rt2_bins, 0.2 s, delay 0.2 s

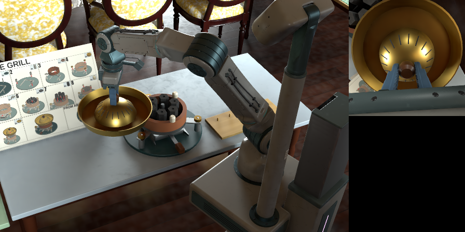R 505 239 234, 0 0 -100, -65 76 0, 30. Base. Camera -562 1065 1259, 53 -56 -63, -71 -71 3

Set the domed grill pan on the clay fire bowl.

0 123 104 129 128 128 128 255 128 128 128
